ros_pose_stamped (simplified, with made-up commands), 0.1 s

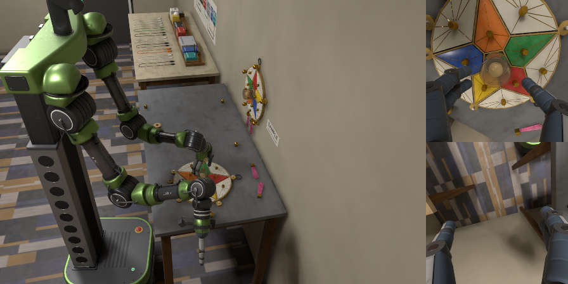R 520 -451 972, 0 0 -100, 0 100 0, 126, tips 0 -75 146, 12 74 147, -12 74 147. L 538 20 896, 0 0 -100, 65 76 0, 77, tips 0 48 145, 12 -46 146, -12 -46 146. Base. Camera 487 -1216 2110, 6 76 -64, 100 -4 4
right_pose: {position: {x: 0.5203, y: -0.4506, z: 0.9721}, orientation: {x: -0.002, y: -1.000, z: -0.001, w: 0.002}}
right_gripper: {position: 0.1261}
right_thumb: {thumb_x: 0.0000, thumb_y: -0.0749, thumb_z: 0.1456}
right_index: {index_x: 0.0115, index_y: 0.0737, index_z: 0.1467}
right_middle: {middle_x: -0.0115, middle_y: 0.0737, middle_z: 0.1467}
left_pose: {position: {x: 0.5382, y: 0.0205, z: 0.8958}, orientation: {x: -0.349, y: -0.937, z: -0.001, w: 0.001}}
left_gripper: {position: 0.0768}
left_thumb: {thumb_x: 0.0000, thumb_y: 0.0476, thumb_z: 0.1452}
left_index: {index_x: 0.0115, index_y: -0.0461, index_z: 0.1464}
left_middle: {middle_x: -0.0115, middle_y: -0.0464, middle_z: 0.1463}
base: {forward: 0.0000, left: 0.0000, turn_left: 0.000}

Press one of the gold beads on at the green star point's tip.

right_pose: {position: {x: 0.5204, y: -0.4506, z: 0.9721}, orientation: {x: -0.002, y: -1.000, z: -0.001, w: 0.002}}
right_thumb: {thumb_x: 0.0000, thumb_y: -0.0748, thumb_z: 0.1456}
right_index: {index_x: 0.0115, index_y: 0.0736, index_z: 0.1468}
right_middle: {middle_x: -0.0115, middle_y: 0.0736, middle_z: 0.1468}
left_pose: {position: {x: 0.5392, y: 0.0285, z: 0.8986}, orientation: {x: -0.349, y: -0.937, z: -0.001, w: 0.001}}
left_gripper: {position: 0.0742}
left_thumb: {thumb_x: 0.0000, thumb_y: 0.0446, thumb_z: 0.1452}
left_index: {index_x: 0.0115, index_y: -0.0437, index_z: 0.1464}
left_middle: {middle_x: -0.0115, middle_y: -0.0434, middle_z: 0.1463}
